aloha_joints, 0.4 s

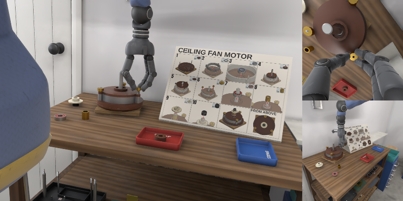R joints 112 19 -126 92 -61 20 -150, 832 -86 114, 0 0 -100, 66 -75 0, 11, tips 0 -18 176, 15 15 178, -15 16 178. Torso joints 682. Base. Camera -189 -428 350, 93 26 -26, 29 -96 7
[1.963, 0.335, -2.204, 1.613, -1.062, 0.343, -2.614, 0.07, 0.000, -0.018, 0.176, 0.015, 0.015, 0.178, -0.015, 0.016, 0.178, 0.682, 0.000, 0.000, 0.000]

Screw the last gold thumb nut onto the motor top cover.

[1.951, 0.334, -2.207, 1.610, -1.055, 0.333, -2.614, 0.00, 0.000, -0.008, 0.172, 0.015, 0.007, 0.175, -0.015, 0.009, 0.175, 0.682, 0.000, 0.000, 0.000]
